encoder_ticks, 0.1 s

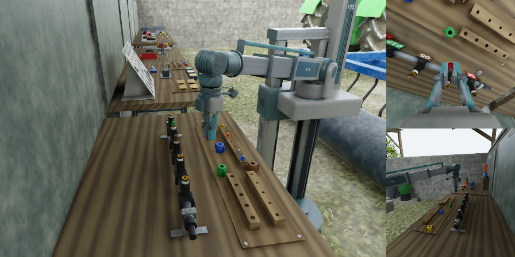R joints 55 100 144 145 0 -100 7, 470 -605 188, 0 0 -100, 89 47 0, 11. Torso joints 651. Camera 1237 -783 568, -90 15 -41, 16 99 -1
2676,3190,144,145,2047,905,2128,11,651

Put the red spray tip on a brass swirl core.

2654,3184,179,179,2047,911,2128,9,651
